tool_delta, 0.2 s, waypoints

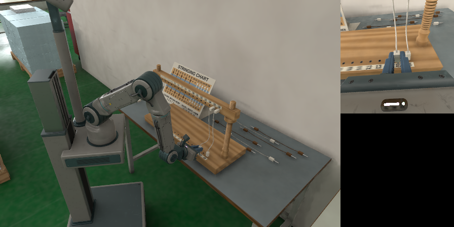R 151 871 986, 72 35 59, 64 0 -77, 13. Base. Camera 977, 0 55 83, 100 0 0

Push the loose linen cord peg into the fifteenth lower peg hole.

R515501526500500500487 B500500500
